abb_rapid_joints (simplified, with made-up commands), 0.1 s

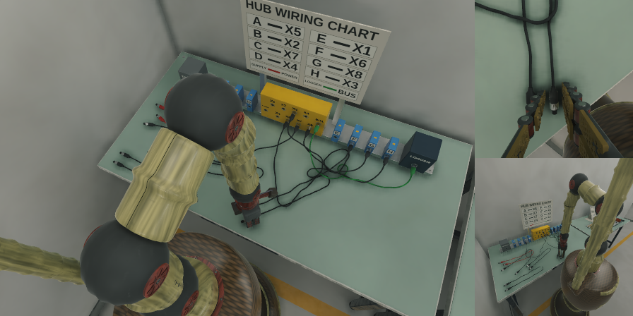R joints 4 5 57 116 5 2 -147, 324 -20 872, 0 0 -100, -67 -74 0, 28. Torso joints 339. Base. Camera 76 -202 1923, 37 27 -89, 44 -89 -9
MoveAbsJ [4.3,5.0,56.8,116.1,5.2,2.2,-147.3], v10, fine, tool0;
g_MoveTo 27.9;
Set_torso [339.2];
Set_base [0.0,0.0,0.0];

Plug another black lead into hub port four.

MoveAbsJ [4.3,5.7,56.0,116.4,4.3,2.0,-146.4], v40, fine, tool0;
g_MoveTo 7.9;
Set_base [0.2,0.0,0.0];
